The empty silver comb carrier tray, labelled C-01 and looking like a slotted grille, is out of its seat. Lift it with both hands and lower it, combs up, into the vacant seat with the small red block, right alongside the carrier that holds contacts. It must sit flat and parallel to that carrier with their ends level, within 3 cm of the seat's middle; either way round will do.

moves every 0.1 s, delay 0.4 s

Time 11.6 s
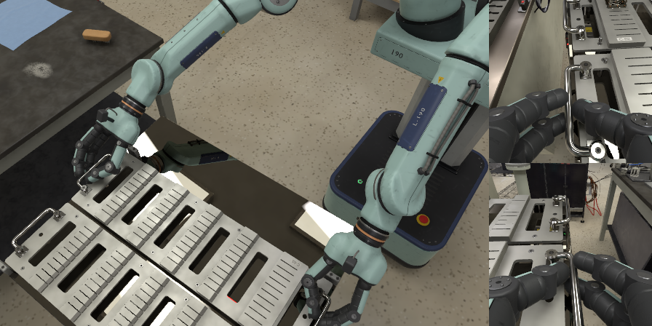C556 R404699379445546431423504564000t500487676i515512678m485505676e516634465 L536698297458569441418498557002t500513675i515488677m485490678e609593392

R509473512t500489500i500511500m500511501 L509473512t500508500i500489500m500490500
R512468517t500491500i500509500m500510500 L513467516t500502500i500491500m500491500
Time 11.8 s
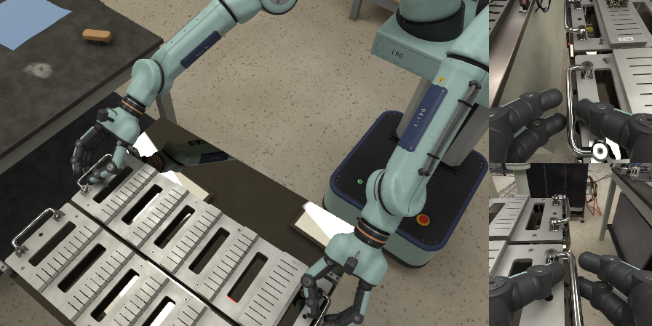C556 R404699379445546431423504564015t500480676i515520678m485516676e516633465 L537698297458569441418498557017t500520676i515480678m485481678e609593391

R516464521 L515464522t500499500i500495500
R519463524m500503500 L517463525
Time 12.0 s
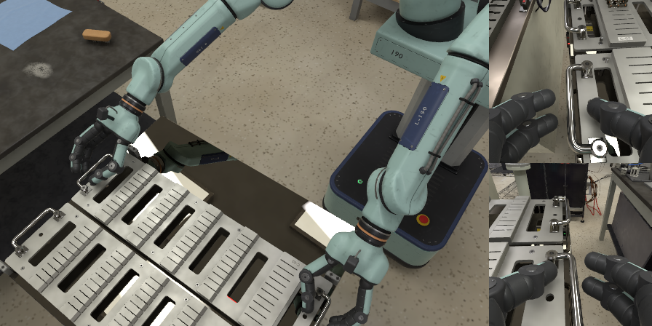C556 R404697380445546431423504564031t500472676i515526678m485526677e515630468 L537696298458569441418498557038t500534676i515473678m485473678e610592392

R517468522 L516469522
R513477517 L513478517
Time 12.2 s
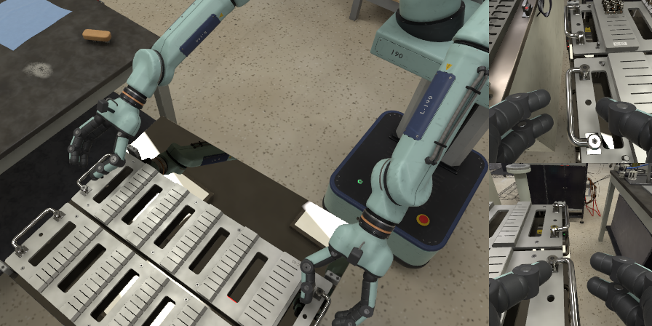C556 R406690383444546431423504564047t500464676i515534678m485534678e513618478 L539689301458569441418498557053t500541676i515465678m485466678e612582396

R507489509 L507489508
R503497503 L502496503
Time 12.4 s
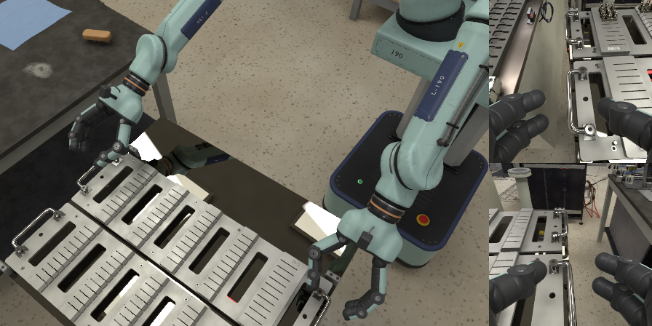C556 R410682388444546431423504564055t500461676i515538678m485538678e512610487 L542682306458569441418498557056t500541676i515462678m485462678e615574402

hold
L500500500
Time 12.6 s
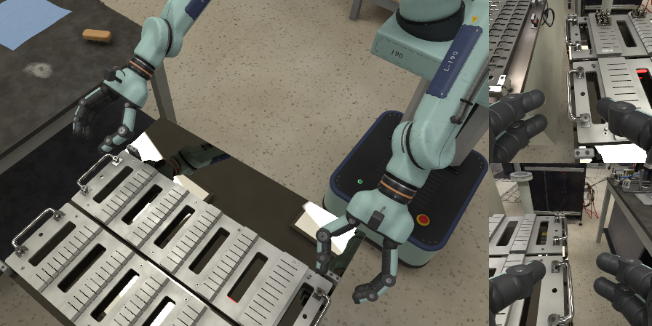C556 R413675393444546431423503564055t500460676i515538678m485538678e513605494 L546675311457569441418498557056t500540676i515462678m485462678e617569405

hold
hold
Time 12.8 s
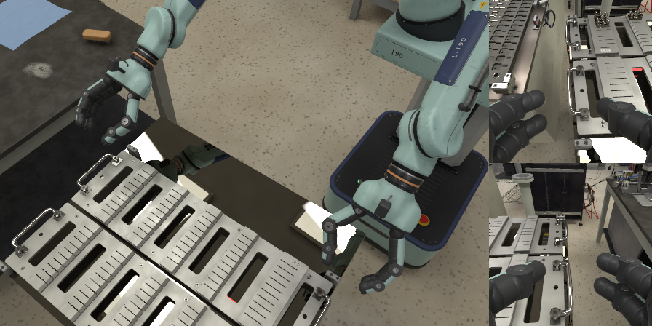C556 R414674394445546431423504564055t500460676i515538678m485538678e513604495 L547674312458569441418498557056t500540676i515462678m485462678e618568406

hold
hold
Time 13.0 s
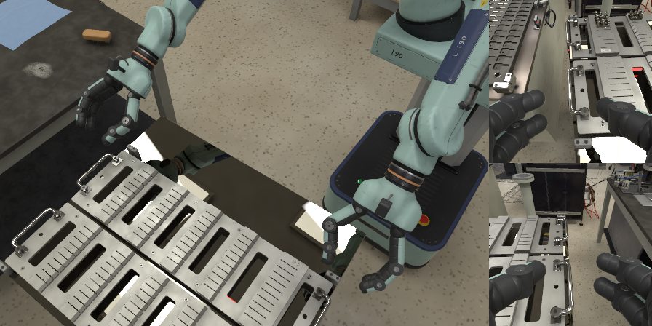C556 R414674394445547431423504564055t500460676i515538678m485538678e513603495 L547674312458569441418498557056t500540676i515462678m485462678e618568406

hold
hold
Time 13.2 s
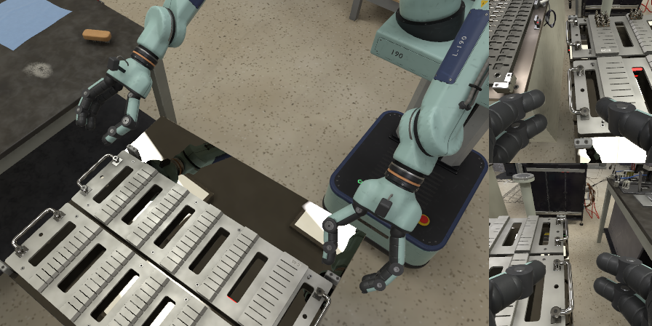C556 R414674394445547431423504564055t500460676i515538678m485538678e513603495 L547674312458569441418498557056t500540676i515462678m485462678e618568406

hold
hold
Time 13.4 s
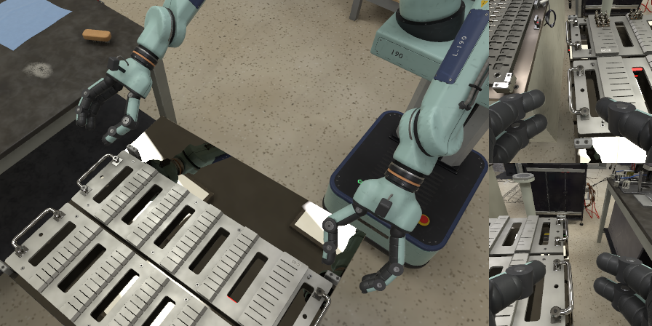C556 R414674394445547431423504564055t500460676i515538678m485538678e513603495 L547674312458569441418498557056t500540676i515462678m485462678e618568406

hold
hold
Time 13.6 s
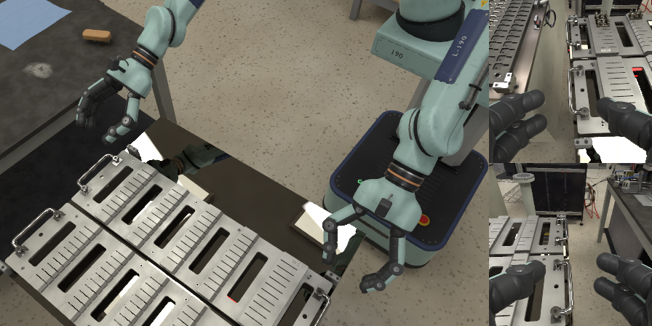C556 R414674394445547431423504564055t500460676i515538678m485538678e513603495 L547674312458569441418498557056t500540676i515462678m485462678e618568406

done
